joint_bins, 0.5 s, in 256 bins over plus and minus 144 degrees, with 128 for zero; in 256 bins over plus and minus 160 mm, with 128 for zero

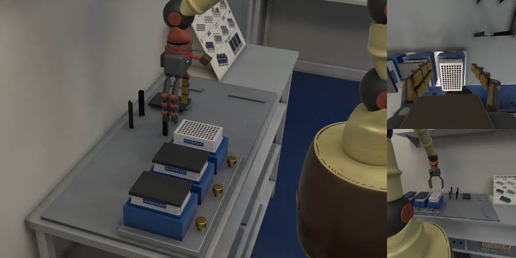R joints 9 9 28 94 1 50 5, 569 -80 1051, 0 1 -100, -24 -97 -1, 106. Torso joints 262. Base. Camera 443 1133 1752, 5 -84 -53, -100 -8 3

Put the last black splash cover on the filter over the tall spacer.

138 135 126 121 128 130 118 204 128 128 128 128
